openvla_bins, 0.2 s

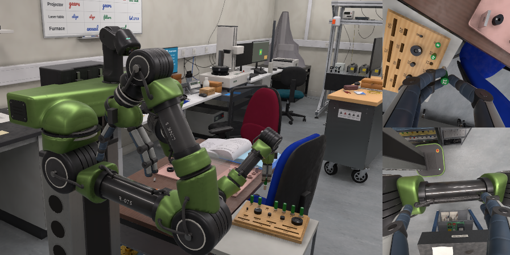R -153 78 833, -3 96 29, 88 17 -45, 126, tips 0 -75 146, 12 74 147, -12 74 147. L 337 229 1641, 0 93 36, 14 -36 92, 4, tips 0 11 144, 12 -9 146, -12 -10 146. Base. Camera 1586, 3 -96 -29

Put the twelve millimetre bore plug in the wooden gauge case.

128 128 128 128 128 128 255 128 128 128 128 128 128 128 128 128 131 155 120 127 124 127 0 128 128 128 128 128 128 128 128 128 128 128 128
